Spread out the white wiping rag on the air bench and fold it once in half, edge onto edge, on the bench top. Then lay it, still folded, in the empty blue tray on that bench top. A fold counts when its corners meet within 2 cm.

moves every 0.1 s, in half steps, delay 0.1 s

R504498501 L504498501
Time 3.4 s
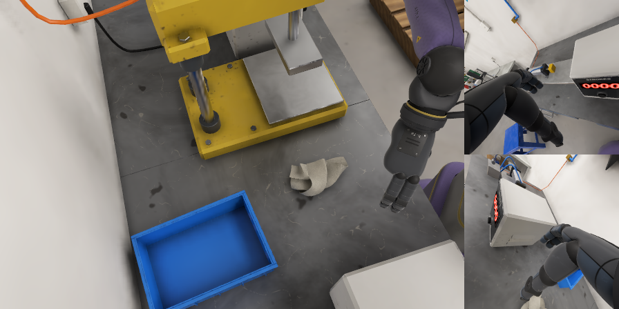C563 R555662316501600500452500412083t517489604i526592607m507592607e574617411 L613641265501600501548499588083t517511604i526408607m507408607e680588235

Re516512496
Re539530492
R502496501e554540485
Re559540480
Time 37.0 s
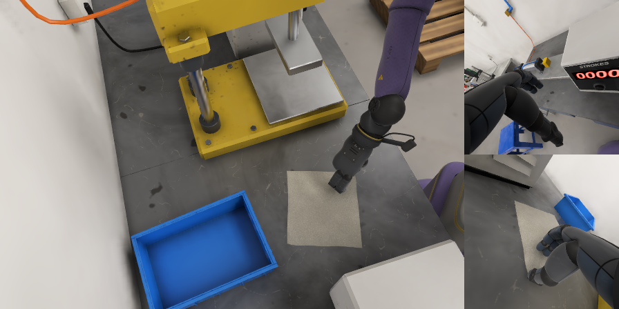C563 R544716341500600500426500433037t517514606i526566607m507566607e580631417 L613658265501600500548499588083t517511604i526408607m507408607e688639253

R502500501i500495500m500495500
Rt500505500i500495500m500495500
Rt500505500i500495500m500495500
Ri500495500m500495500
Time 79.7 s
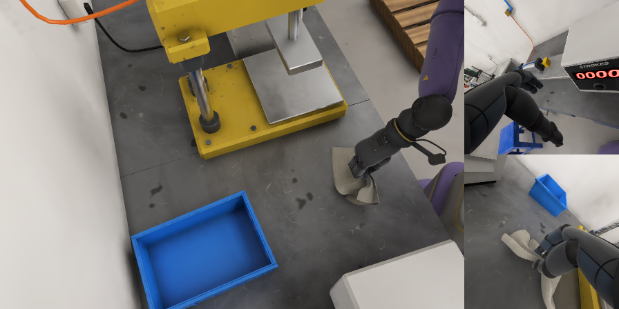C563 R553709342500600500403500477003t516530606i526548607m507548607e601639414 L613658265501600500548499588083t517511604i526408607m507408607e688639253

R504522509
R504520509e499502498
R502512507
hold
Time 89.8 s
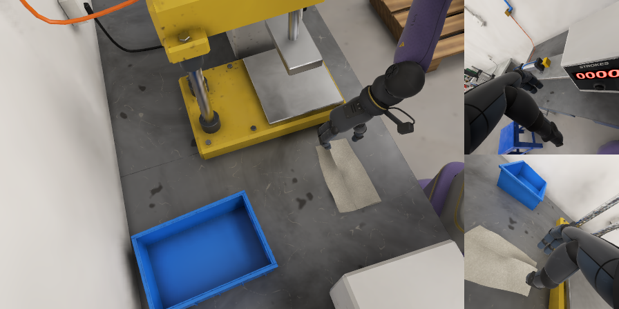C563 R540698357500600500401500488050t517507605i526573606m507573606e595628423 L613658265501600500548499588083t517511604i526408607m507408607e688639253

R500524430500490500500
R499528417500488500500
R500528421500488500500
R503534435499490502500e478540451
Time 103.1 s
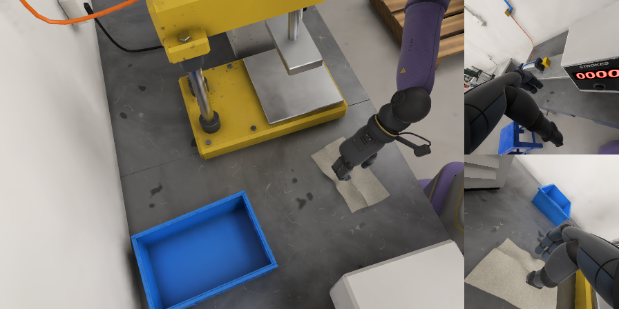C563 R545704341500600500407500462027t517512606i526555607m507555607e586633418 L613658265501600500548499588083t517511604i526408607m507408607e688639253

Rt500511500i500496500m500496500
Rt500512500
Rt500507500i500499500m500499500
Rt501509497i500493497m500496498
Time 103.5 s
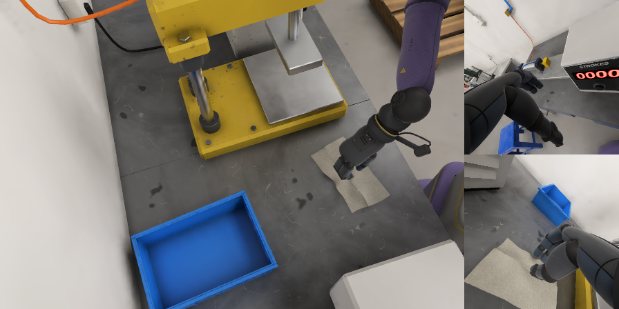C563 R545704341500600500407500462011t517524606i526551607m507551607e586633418 L613658265501600500548499588083t517511604i526408607m507408607e688639253

Rt500505500i500499500m500499500
Rt501511497i500493497m500497499
Rt502520492i500487493m500494497
Rt499499501i500503501m500503501
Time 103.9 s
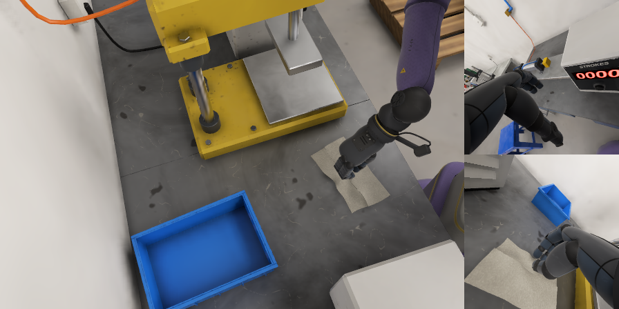C563 R545704341500600500407500462000t518536603i526545604m507545604e586633418 L613658265501600500548499588083t517511604i526408607m507408607e688639253

hold
hold
hold
R492520498501494498500
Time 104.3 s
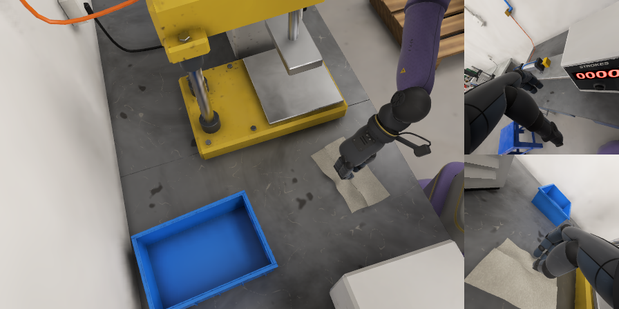C563 R545704341500600500407500462005t516530606i526551606m507551606e586633418 L613658265501600500548499588083t517511604i526408607m507408607e688639253

R483542495503488497500
R482544497502490499500
R490538499500494500500
R498530499
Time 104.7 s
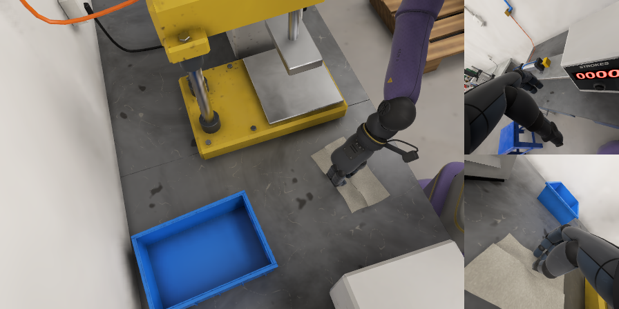C563 R541714340501600501410502456006t516530606i526551607m507551607e583635414 L613659265501600500548499588083t517511604i526408607m507408607e688639253

R502524499
R504514501
hold
hold
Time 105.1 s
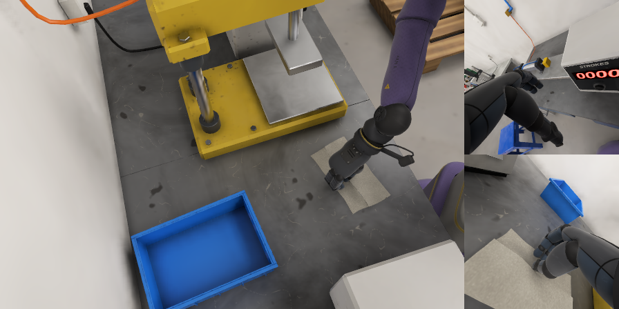C563 R541716340501600500410501456005t516530606i526550606m507550606e584637413 L613658265501600500548499588083t517511604i526408607m507408607e688639253

R503504503503500497500t501495500i500505501m500505501
R503504503503500495500t501493500i500507501m500507501
R503502503501502496500t501489499i500511500m500511500
R501502502500504500500i500511501m500511501
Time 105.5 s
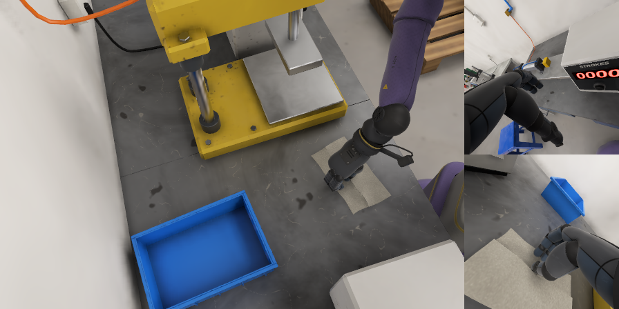C563 R541717340503600501410504456015t517524605i526555606m507555606e582636413 L613659265501600500548499588083t517511604i526408607m507408607e688639253

R498502499500506500500t500492500i500515501m500515501
R494502498500510500500i500514500m500514500
R492502498502510501500t500494501i500515500m500515500
R493502496502510501500t500495500i500513499m500513499
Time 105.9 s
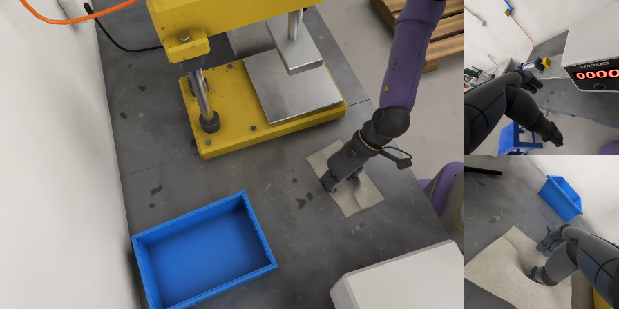C563 R540717339502600501408503461038t517516606i526570606m507570606e584638411 L613658265501600500548499588083t517511604i526408607m507408607e688639253

R491500496499510502500t500493500i500512499m500512499
R491500496499510502500t500493500i500510500m500510500
R491500496500510500500t500491500i500509500m500509500
R493498494500510500500t500489500i500503501m500502501e495510488
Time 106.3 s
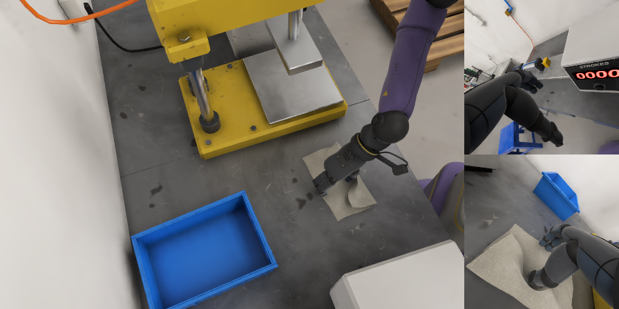C563 R537717337502600501405502468060t516507606i526583605m507583605e585641409 L613658265501600500548499588083t517511604i526408607m507408607e688639253

R494498492500510500500t501489499i500499501m500498501
R492498492499510502500t501487499i500500501m500500501
R492496492499508502500t501491499
R494498492500508500500t500496500i500505500m500504500
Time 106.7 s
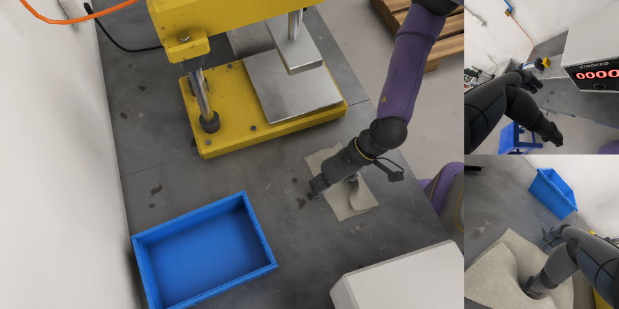C563 R535717336501600500403501475075t517493605i526583606m507583606e585643406 L613658265501600500548499588083t517511604i526408607m507408607e688639253

R492498492500510500500t500499500i500505500m500505500
R492498492499510502500t500498500i500506500m500506500
R492498490499510502500t500496499i500508500m500506500
R492498490500508500500t500497499i500507500
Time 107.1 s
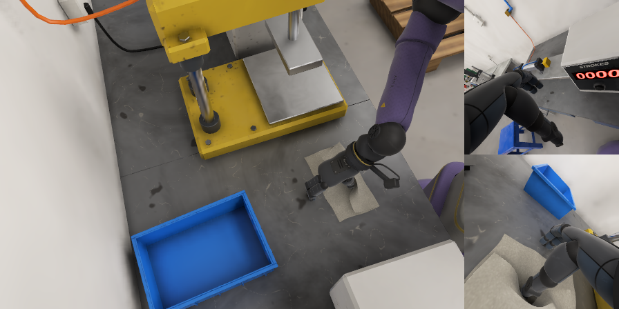C563 R533717333501600500402501482083t517490604i526590606m507590606e585646403 L613658265501600500548499588083t517511604i526408607m507408607e688639253

R492500490500508500500t500494497i500508498m500506498
R492502490500510500500t500494497i500506497m500506497
R492502490500510500500t500492496i500509495m500508495
R493502488500508500500t500496497i500507495m500506495
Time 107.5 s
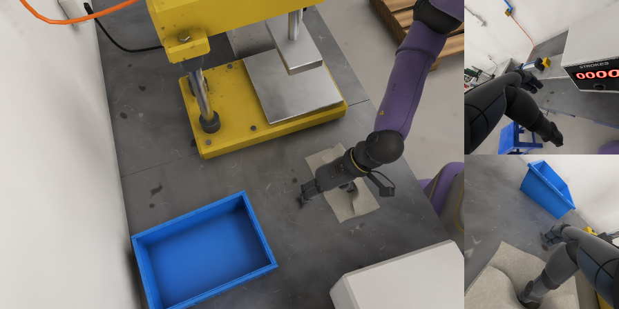C563 R531718331501600500401501489083t517483601i526598603m507598603e585648398 L613658265501600500548499588083t517511604i526408607m507408607e688639253

R492504490500508500500t498493496i500509494m500508494
R493504488500510500500t500494496i500507495m500506495
R493504488501510498500t501491493i500506495m500506495
R493504488501508498500t501492493i500504497m500504497
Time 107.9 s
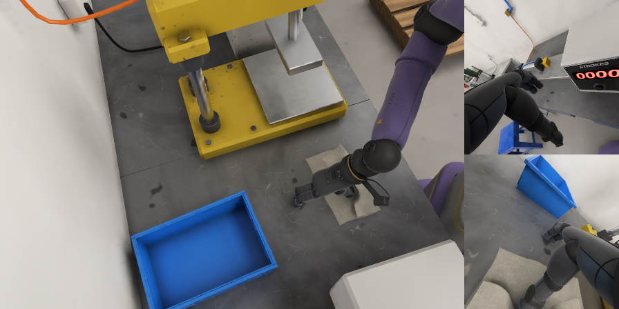C563 R529719328502600500400502496083t516475596i526607597m507607597e585651393 L613658265501600500548499588083t517511604i526408607m507408607e688639253

R493504488500508500500t501493492i500506495m500506495
R493504488499508502500t500497496
R496504493499506502500i500504497m500504497
R501500498m500501499
